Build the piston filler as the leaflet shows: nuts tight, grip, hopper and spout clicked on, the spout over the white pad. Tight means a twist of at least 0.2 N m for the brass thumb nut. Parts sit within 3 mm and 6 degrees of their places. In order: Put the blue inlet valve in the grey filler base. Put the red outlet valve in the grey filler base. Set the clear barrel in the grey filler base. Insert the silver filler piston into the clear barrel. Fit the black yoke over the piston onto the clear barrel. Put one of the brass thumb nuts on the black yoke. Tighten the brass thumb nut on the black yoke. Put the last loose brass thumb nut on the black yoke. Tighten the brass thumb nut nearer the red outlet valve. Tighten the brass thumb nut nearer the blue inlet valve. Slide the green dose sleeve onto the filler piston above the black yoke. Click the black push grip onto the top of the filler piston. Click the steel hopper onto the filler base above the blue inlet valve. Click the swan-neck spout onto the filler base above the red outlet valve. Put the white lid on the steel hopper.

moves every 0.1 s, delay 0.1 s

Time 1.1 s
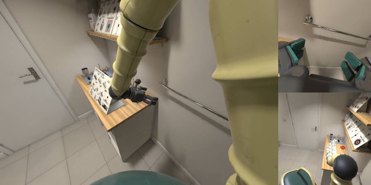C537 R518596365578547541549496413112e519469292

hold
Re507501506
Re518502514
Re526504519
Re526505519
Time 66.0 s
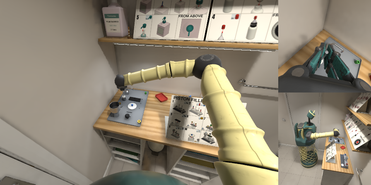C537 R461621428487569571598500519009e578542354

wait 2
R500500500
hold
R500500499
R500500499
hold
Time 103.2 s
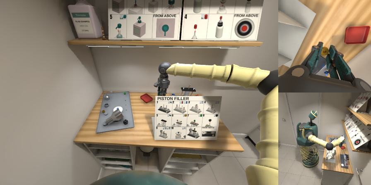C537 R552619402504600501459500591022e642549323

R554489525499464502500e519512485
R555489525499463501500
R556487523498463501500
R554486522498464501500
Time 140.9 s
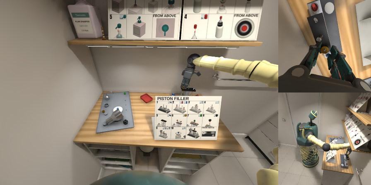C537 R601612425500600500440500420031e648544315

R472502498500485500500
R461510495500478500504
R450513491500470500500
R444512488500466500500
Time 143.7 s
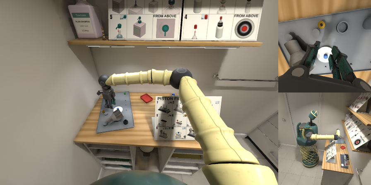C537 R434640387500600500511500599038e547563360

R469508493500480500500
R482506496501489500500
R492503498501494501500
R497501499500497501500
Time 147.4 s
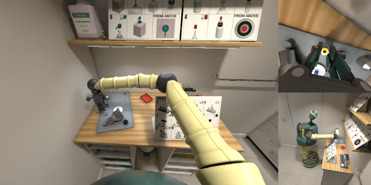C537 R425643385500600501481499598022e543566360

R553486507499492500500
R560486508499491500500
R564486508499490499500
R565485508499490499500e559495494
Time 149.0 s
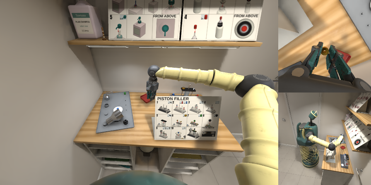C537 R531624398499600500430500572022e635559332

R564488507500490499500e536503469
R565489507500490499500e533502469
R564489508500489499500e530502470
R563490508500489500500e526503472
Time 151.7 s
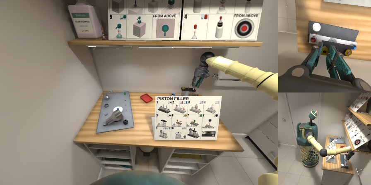C537 R624610423500600500402500520022e659561308

R500501500
R500503500
R500503500
R499501500500499500500
R499499499
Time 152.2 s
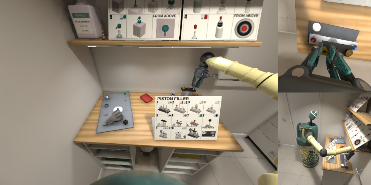C537 R624612423500600500402500519022e659561308

R499499499500500500500
hold
R499502500
R499504500
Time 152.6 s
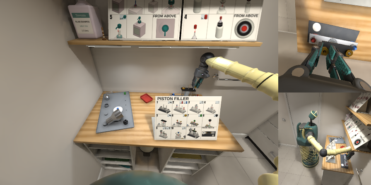C537 R624612423500600500402500519022e659561308

R499505500
R499505500
R499507499
R500507499
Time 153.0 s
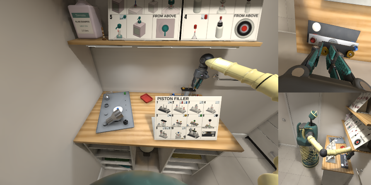C537 R624614423500600500402500519022e659562308

R500505500
hold
R500502499500501500500
hold
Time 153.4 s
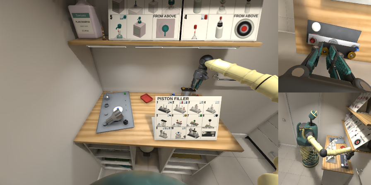C537 R625616423500600500402500519022e659563308

hold
R500502500500513500500
R501502499499527500500
R501502499499539500500e500501500
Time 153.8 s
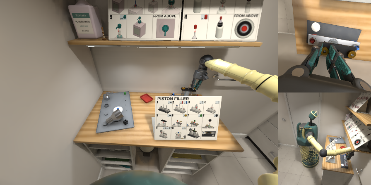C537 R625615423500600500405500533022e659562308

R501502499500548500500
R501502499500551500500
R501502499500552500500
R501502499500553500500e501501499
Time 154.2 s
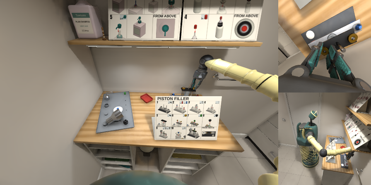C537 R625616423500600500448500586022e659561307

R501502499499553500500
R501502498499553500500
R501502498500552500500
R501502498500552500500
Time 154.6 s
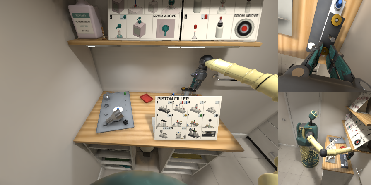C537 R625616423500600500524500597022e659561307

R501502498499552500500e500500500
R501502498499552500500
R501502498499552500500
R501502498499552500500
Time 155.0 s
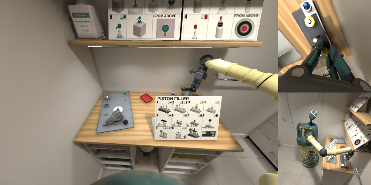C537 R625616423500600501585500553022e659560307

R500502499499553500500e499500502
R500502499499553500500
R500502499499553500500
R500502499499552500500
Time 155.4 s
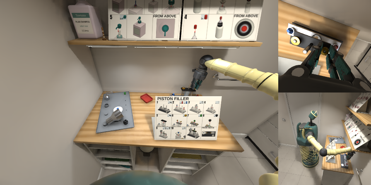C537 R624616423500600500599500488022e659559307

R500502499500552500500e500501501
R500502499500552500500
R500502499500552500500
R500502499500553500500
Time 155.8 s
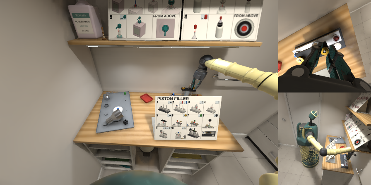C537 R624616423500600500555500416022e658558307

R500502500500552500500
R500502500500552500500
R500502500500552500500e500500500
R500502500500545500500
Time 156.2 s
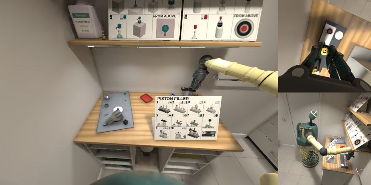C537 R624616423500600500480500402022e658556308

R500502500500536501500
R500502500500523500500
hold
hold
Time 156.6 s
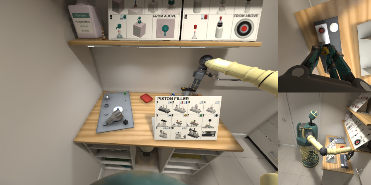C537 R624616423500600500440500420022e658556307

R500502500500500500515
R500502500500500500509
hold
hold
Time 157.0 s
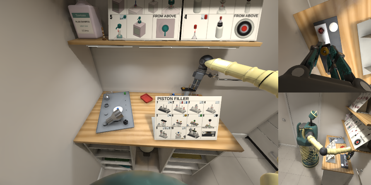C537 R625616423500600500440500420031e658556307

R499498499
R500495499
R501491499
R501492499500490500500
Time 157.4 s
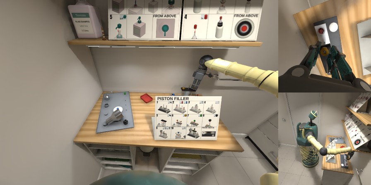C537 R625615423500600500440500420031e658555307

R500496500500476500500
R499499500500463500500
R499500500500454500500e501505500
R499500499500449500500
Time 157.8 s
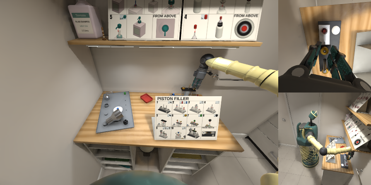C537 R625614423500600500477500403031e658556307

R500500499500448500500
R499498500500448500500
R499499500500448500500e501506500
R499499499500448500500
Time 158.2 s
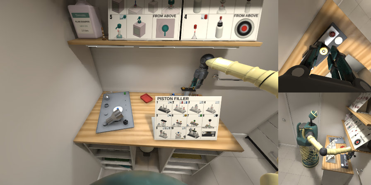C537 R625614423500600500552500414031e658557307

R500500499500448500500
R499500500500448500500
R499500500500448500500
R499499500501448500500
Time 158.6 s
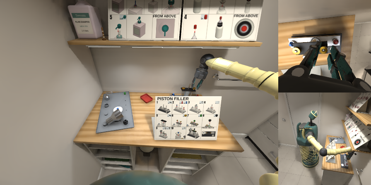C537 R625614423500600499597500476031e659558307

R500499500501448500500e501504500
R500499499500448500500
R499499500500448500500
R499499500500449500500
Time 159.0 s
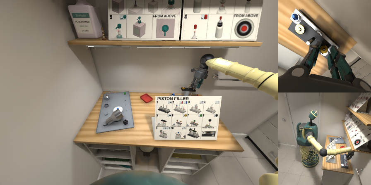C537 R625614423500600500586500551031e659559307

R499499500500448500500e500505501
R499500500500448500500
R499500500500449500500
R499499500500448500500
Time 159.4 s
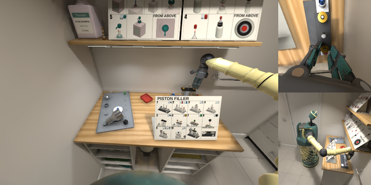C537 R625614423500600500525500597031e659561307

R498499499500448500500
R499499499500448500500
R500499500500448500500e501505499
R500500500501448500500
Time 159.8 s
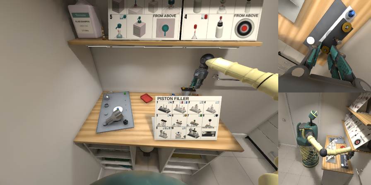C537 R625614423500600500449500586031e659561307

R499500500500448500500
R498499500500453500500
R498499500500462500500
R498503499500475500500
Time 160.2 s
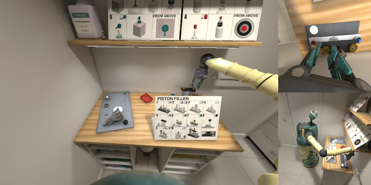C537 R625614423500600500405500531031e659562307

R497507500500490500500
R497508500
R499505500500500499482
hold
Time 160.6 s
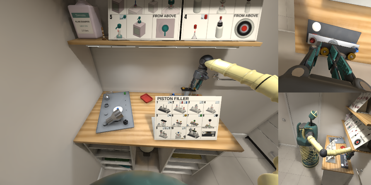C537 R624617423500600500401500516031e659563308

hold
hold
R501499499
R501499499500509500500
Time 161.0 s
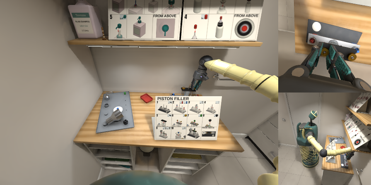C537 R624617423500600500401500516022e659563308

R501499499500522500500e501503499
R501499499500534500500
R501499499500545500500
R501499499500551500500
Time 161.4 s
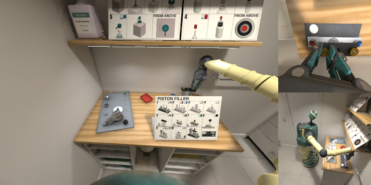C537 R624617423500600500414500551022e659563307

R500499499500553500500
R500499499500552499500e501501498
R500499499500553499500
R500499499500553500500
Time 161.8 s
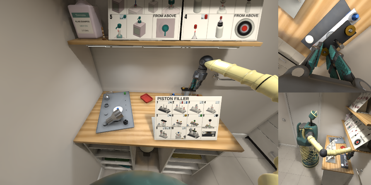C537 R624617423500600500474500597022e659563307

R500499499500553500500
R500499499500553500500
R500499499500553500500
R500499499500552500500e500499500
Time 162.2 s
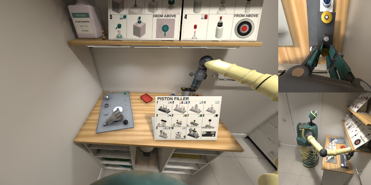C537 R624617423500600500550500586022e659561307

R500499499499552500500
R499498499499552500500
R499498499500553500500
R499499499500553500500e500499500
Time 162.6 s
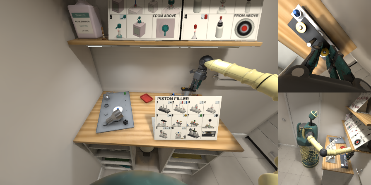C537 R624617423500600500597500526022e659560307

R499499499500552500500
R499499499500552500500
R499499499500552500500
R499499499500552500500e500499500
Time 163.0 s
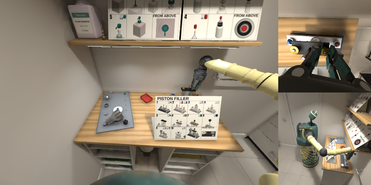C537 R624617423500600500586500450022e659559307

R499499499499551500500
R499499499500552500500
R499499499500552500500
R499499499499552500500e499499501
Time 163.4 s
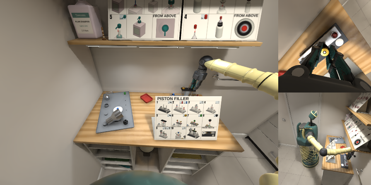C537 R624617423500600500526501403022e658557307

R499499499499552500500
R499499499500548500500
R499499499500540500500
R499499499500528500500
